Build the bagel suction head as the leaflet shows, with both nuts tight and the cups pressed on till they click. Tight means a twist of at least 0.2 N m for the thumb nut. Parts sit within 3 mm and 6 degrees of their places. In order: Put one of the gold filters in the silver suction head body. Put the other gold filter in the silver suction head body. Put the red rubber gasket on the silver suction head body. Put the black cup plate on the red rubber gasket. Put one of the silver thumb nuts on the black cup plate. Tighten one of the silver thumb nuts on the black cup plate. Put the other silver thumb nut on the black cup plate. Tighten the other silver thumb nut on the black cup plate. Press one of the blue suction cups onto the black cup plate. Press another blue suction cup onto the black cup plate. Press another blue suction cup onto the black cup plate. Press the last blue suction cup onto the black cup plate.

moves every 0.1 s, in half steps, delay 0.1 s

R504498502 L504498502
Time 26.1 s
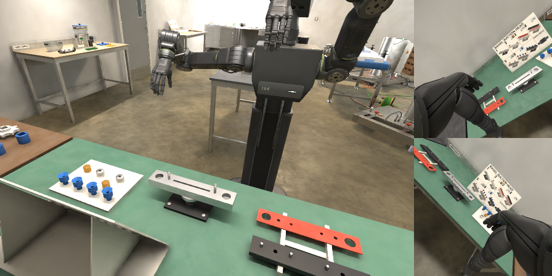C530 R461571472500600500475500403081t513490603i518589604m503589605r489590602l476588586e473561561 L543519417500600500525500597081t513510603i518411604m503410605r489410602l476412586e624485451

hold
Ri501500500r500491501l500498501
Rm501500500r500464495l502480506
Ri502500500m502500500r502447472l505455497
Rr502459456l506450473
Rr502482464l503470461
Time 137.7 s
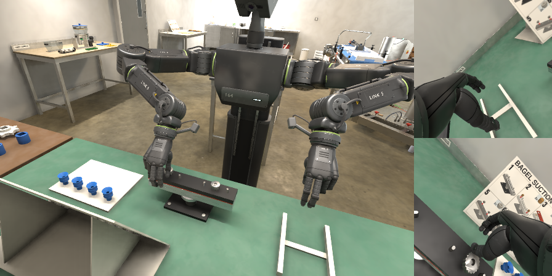C530 R472605376500600500472500404029t517524603i520565605m506565606r491534555l482533550e434542457 L563592352500600500532500595066t512500605i520422606m505421605r492466555l482467550e640533404

R494500528t491487501
R503502528t495484501e493496510
R512502523t500485501e498496504
R517500516t503490500e501496498
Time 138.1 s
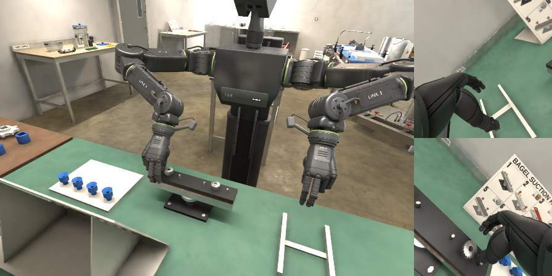C530 R471606380500600500472500404040t505513604i520565605m506565606r491534555l482533550e432542460 L563591352500600500532500595066t512500605i520422606m505421605r492466555l482467550e640533404

R518500510t504495500
R517500505t504498500
R517502501t504504501
R518500495t504506501
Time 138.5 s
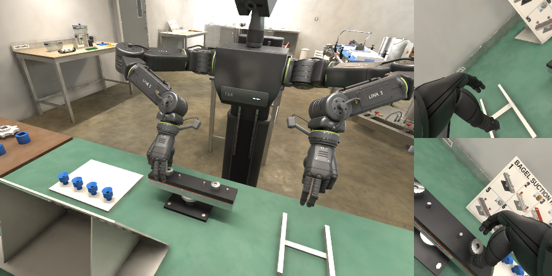C530 R474606382500600500472500404047t509506604i520565605m506565606r491534555l482533550e432541460 L563591352500600500532500595066t512500605i520422606m505421605r492466555l482467550e640533404

R514500488t504507500
R511498485t504508500
R504498480t504510500
R499498478t502511500
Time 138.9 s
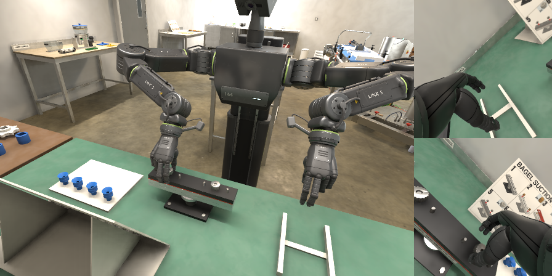C530 R477606380500600500472500404046t513506605i520565605m506565606r491534555l482533550e434541457 L563591352500600500532500595066t512500605i520422606m505421605r492466555l482467550e640533404

R489498480t500512499
R482500486t498511499
R475500492t496509499
R474500500
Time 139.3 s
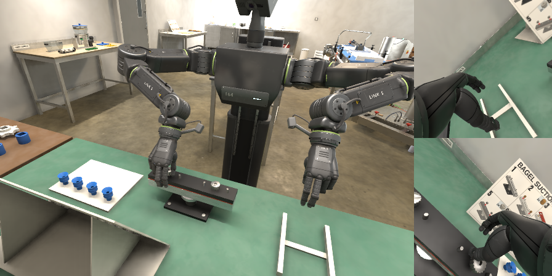C530 R476606376500600500472500404037t518516604i520565605m506565606r491534555l482533550e435542455 L563591352500600500532500595066t512500605i520422606m505421605r492466555l482467550e640533404

R475498509t493502499
R477498514t493498500
R481500520t492494500
R487502525t493491501
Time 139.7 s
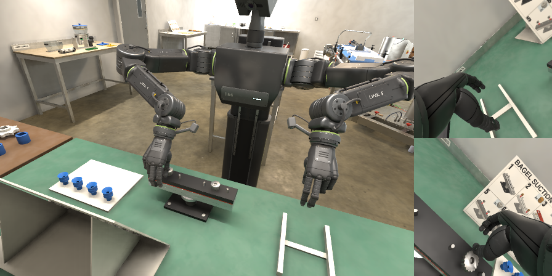C530 R472606376500600500472500404029t514524603i520565605m506565606r491534555l482533550e433542457 L563591352500600500532500595066t512500605i520422606m505421605r492466555l482467550e640533404

R495502526t495488501
R502502525t498486502e493496512
R512500523t501486502e498494506
R516498518t503489501
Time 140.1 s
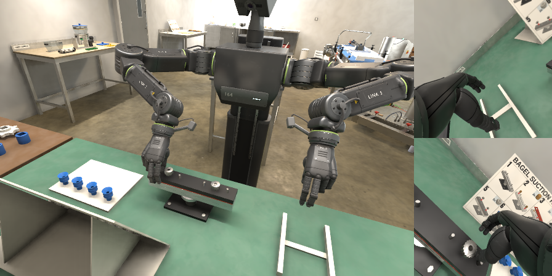C530 R471606381500600500472500404040t507513604i520565605m506565606r491534555l482533550e431541461 L563591352500600500532500595066t512500605i520422606m505421605r492466555l482467550e640533404

R512498512t505493500
Rt505497500
Rt503503500
Rt502506500
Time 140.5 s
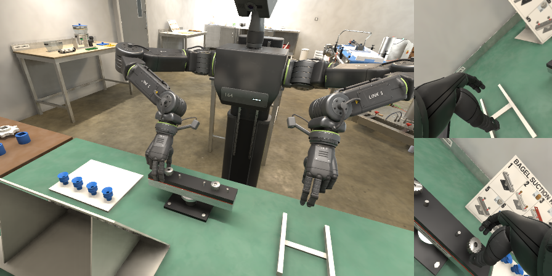C530 R472606382500600500472500404045t512507604i520565605m506565606r491534555l482533550e431541461 L563591352500600500532500595066t512500605i520422606m505421605r492466555l482467550e640533404

Rt501506500
R501498503t501507500
R508498501t501507500
R517498501t501507500
R521498496t502507500
R524498491t504508500
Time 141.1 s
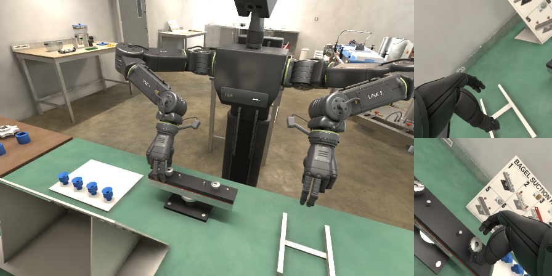C530 R474606382500600500472500404043t509510604i520565605m506565606r491534555l482533550e432541460 L563591352500600500532500595066t512500605i520422606m505421605r492466555l482467550e640533404

R518498484498500499500t505508500
R512498481t506510499
R502498479
R495500481t502511499
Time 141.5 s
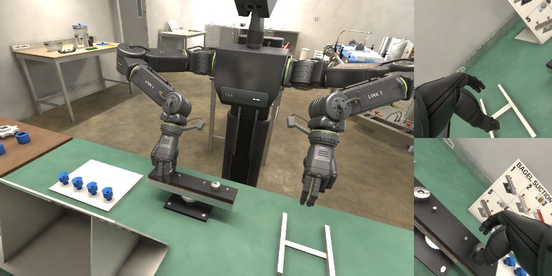C530 R477606380500600500472500404043t514509605i520565605m506565606r491534555l482533550e434541457 L563591352500600500532500595066t512500605i520422606m505421605r492466555l482467550e640533404

R489500484t499509499
R485500489t497505500
R481500494t496501500
R478500499t495498500
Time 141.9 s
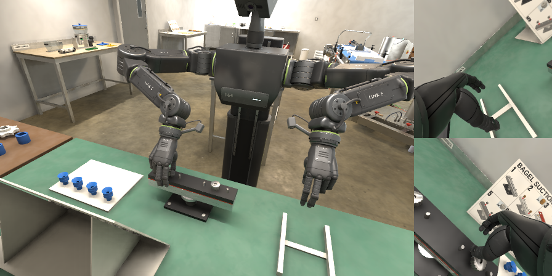C530 R476606377500600500472500404033t517520604i520565605m506565606r491534555l482533550e435542456 L563591352500600500532500595066t512500605i520422606m505421605r492466555l482467550e640533404

R476500505t494496500
R476502511t492494500
R479502519t491491501
R486502527t490488501e488496517
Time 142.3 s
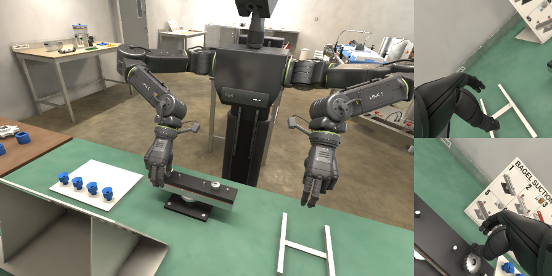C530 R473606376500600500472500404029t518523603i520565605m506565606r491534555l482533550e434542457 L563592352500600500532500595066t512500605i520422606m505421605r492466555l482467550e640533404

R496502531t492485501e492494514
R503502528t496482502
R510502522t500483501
R513498514t503489500
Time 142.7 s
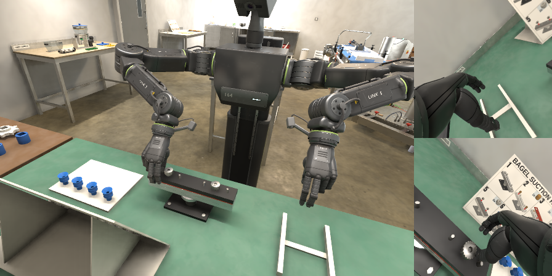C530 R471606380500600499472500404038t506515604i520565605m506565606r491534555l482533550e432541461 L563591352500600500532500595066t512500605i520422606m505421605r492466555l482467550e640533404

R518500510t504497500
R522500505t505505501
R522500501t504507501
R519498495t503507500
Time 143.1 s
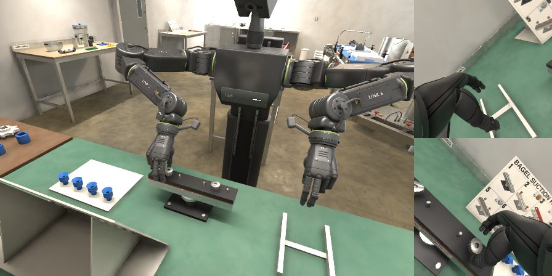C530 R474606382500600500472500404046t510507604i520565605m506565606r491534555l482533550e432541459 L563591352500600500532500595066t512500605i520422606m505421605r492466555l482467550e640533404

R514498488t502507500
R509500484t502507500
R502500481t503508499
R495498481t502510499
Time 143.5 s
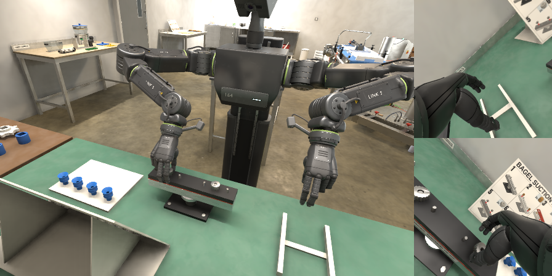C530 R477606380500600500472500404045t512508605i520565605m506565606r491534555l482533550e434542457 L563591352500600500532500595066t512500605i520422606m505421605r492466555l482467550e640533404

R490498483t500511499
R485498485t498510499
R480498491t496509499
R475498498t494506499
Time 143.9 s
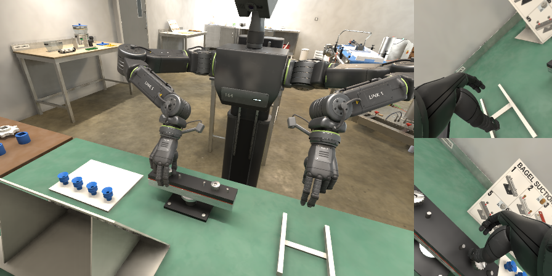C530 R476606377500600500472500404038t518514604i520565605m506565606r491534555l482533550e435542456 L563591352500600500532500595066t512500605i520422606m505421605r492466555l482467550e640533404

R476498505t492504500
R477498512t491500500
R483500519t491496501
R486502522t492492501
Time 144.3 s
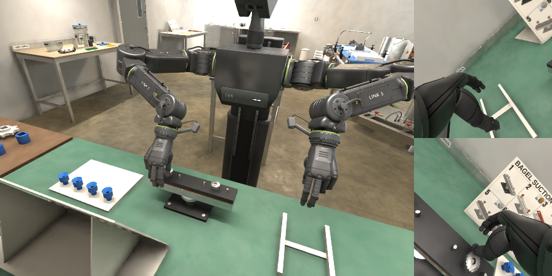C530 R473606376500600499472500404029t515523603i520565605m506565606r491534555l482533550e433542458 L563591352500600500532500595066t512500605i520422606m505421605r492466555l482467550e640533404

R494504524t494489501
R500504524t498486501
R508502523t501485501e498496504
R515500520t504487501
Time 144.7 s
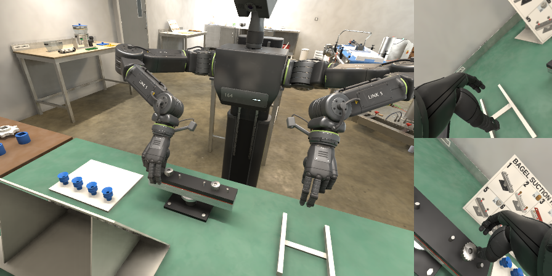C530 R471606379500600499472499404032t506520603i520565605m506565606r491534555l482533550e432542460 L563591352500600500532500595066t512500605i520422606m505421605r492466555l482467550e640533404

R520498513t506492501
R521498507t506496501
R520500500t505499500
R517500492t503504500
